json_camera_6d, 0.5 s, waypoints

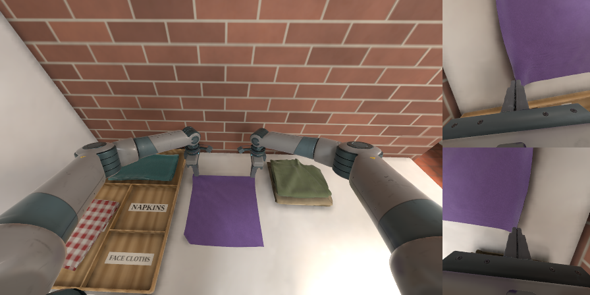R 174 150 882, 0 75 66, 4 -66 75, 1. L -137 143 885, 0 75 66, -4 66 -75, 2. Base. Head 2 45. Camera 1588, 0 -70 -71
{"right": {"position": [0.174, 0.150, 0.882], "rotation": [-0.999, -0.023, 0.027, 0.035, -0.660, 0.750], "gripper": 0.001}, "left": {"position": [-0.137, 0.143, 0.885], "rotation": [0.999, 0.027, -0.032, -0.042, 0.657, -0.753], "gripper": 0.002}, "base": [0.000, 0.000, 0.000], "head": [0.033, 0.786]}

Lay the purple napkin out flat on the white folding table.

{"right": {"position": [0.176, 0.155, 0.896], "rotation": [-0.999, -0.025, 0.023, 0.033, -0.557, 0.830], "gripper": 0.001}, "left": {"position": [-0.135, 0.147, 0.902], "rotation": [0.999, 0.030, -0.029, -0.041, 0.560, -0.828], "gripper": 0.005}, "base": [0.000, 0.000, 0.000], "head": [0.032, 0.786]}
